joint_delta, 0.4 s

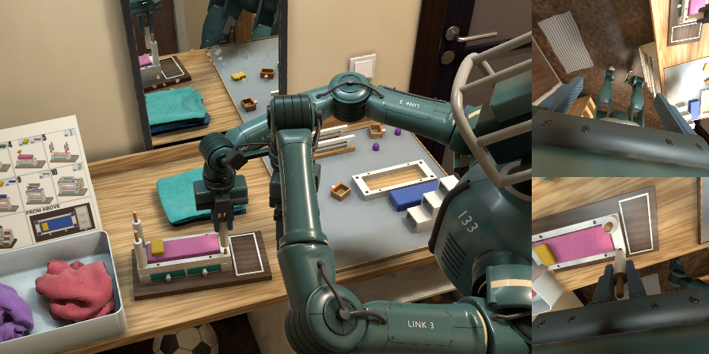R joints 95 17 -107 57 -77 80 106, 595 -132 163, 0 0 -100, -92 -38 0, 19. L joints 111 26 -72 93 -68 115 -106, 406 95 435, 0 0 -100, 0 -100 0, 110. Torso joints 407. Base. Camera 272 872 1205, 17 -74 -65, -98 -21 -1

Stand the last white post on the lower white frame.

R492503497504496490503490 B500500500
